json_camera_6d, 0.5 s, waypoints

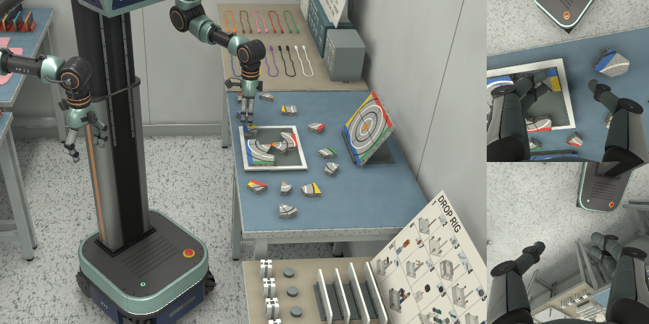R -430 -35 1633, -2 80 60, 54 -50 68, 70, tips 0 -44 146, 12 43 147, -12 43 147. L 18 -159 2016, -3 82 58, 13 -57 81, 62, tips 0 40 145, 12 -39 147, -12 -39 147. Base. Camera 1111, 4 -81 -59
{"right": {"position": [-0.430, -0.035, 1.633], "rotation": [-0.843, -0.338, 0.419, 0.538, -0.499, 0.679], "gripper": 0.070, "thumb": [0.000, -0.044, 0.146], "index": [0.012, 0.043, 0.147], "middle": [-0.012, 0.043, 0.147]}, "left": {"position": [0.018, -0.159, 2.016], "rotation": [-0.991, -0.103, 0.091, 0.133, -0.568, 0.812], "gripper": 0.062, "thumb": [0.000, 0.040, 0.145], "index": [0.012, -0.039, 0.147], "middle": [-0.012, -0.039, 0.147]}, "base": [0.000, 0.000, 0.000]}

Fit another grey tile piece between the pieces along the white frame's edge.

{"right": {"position": [-0.430, -0.037, 1.634], "rotation": [-0.843, -0.338, 0.419, 0.538, -0.497, 0.681], "gripper": 0.071, "thumb": [0.000, -0.044, 0.146], "index": [0.012, 0.043, 0.147], "middle": [-0.012, 0.043, 0.147]}, "left": {"position": [0.006, -0.200, 2.087], "rotation": [-0.810, -0.370, 0.454, 0.584, -0.445, 0.679], "gripper": 0.065, "thumb": [0.000, 0.042, 0.145], "index": [0.012, -0.041, 0.146], "middle": [-0.012, -0.041, 0.147]}, "base": [0.000, 0.000, 0.000]}
